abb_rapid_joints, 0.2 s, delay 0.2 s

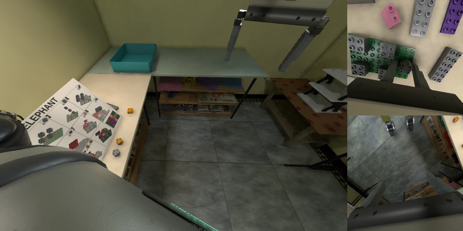R joints 104 12 -71 77 -81 114 -110, 444 -24 1219, 0 0 -100, 0 100 0, 110. L joints 61 97 -134 59 -29 38 43, 73 707 805, 0 0 -100, 91 42 0, 40. Torso joints 476. Base. Head 25 50. Camera 110 33 1345, 58 27 -77, 42 -91 0
T_ROB_R: MoveAbsJ [104.0,11.5,-71.0,77.0,-80.5,114.0,-110.2], vmax, fine, tool0;
T_ROB_R: g_MoveTo 110.0;
T_ROB_L: MoveAbsJ [61.3,97.1,-134.2,58.6,-28.8,38.3,43.0], vmax, fine, tool0;
T_ROB_L: g_MoveTo 39.9;
Set_torso [476.1];
Set_base [0.0,0.0,0.0];
Set_head [25.1,50.0];

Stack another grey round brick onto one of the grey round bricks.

T_ROB_R: MoveAbsJ [104.0,11.6,-71.0,77.2,-80.5,113.9,-110.1], vmax, fine, tool0;
T_ROB_L: MoveAbsJ [58.0,103.0,-123.2,63.7,-40.1,41.4,49.0], vmax, fine, tool0;
T_ROB_L: g_MoveTo 49.9;
Set_base [-0.2,-0.1,0.0];
